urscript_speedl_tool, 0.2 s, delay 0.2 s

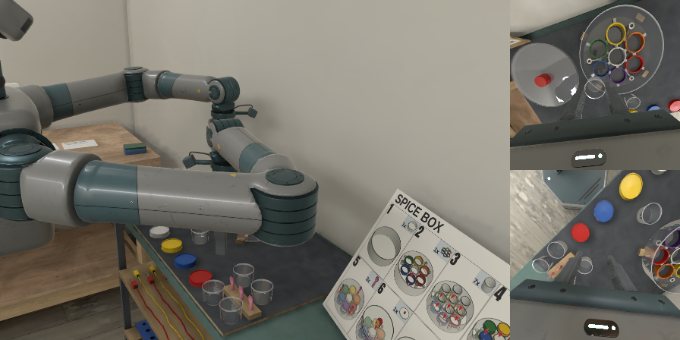R -54 552 981, 0 100 1, 29 -1 96, 62. L -83 517 1293, -1 100 0, 40 0 -92, 46. Base. Camera 646, 1 35 94, 100 -2 0

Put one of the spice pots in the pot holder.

speedl(in_tool([-0.031, -0.143, 0.064, 0.00, 0.00, 0.10]), a=5) # right
rq_move(131) # right
speedl(in_tool([0.077, 0.112, 0.070, 0.00, 0.00, 0.00]), a=5) # left
rq_move(183) # left
set_base([0.000, 0.000, 0.00])
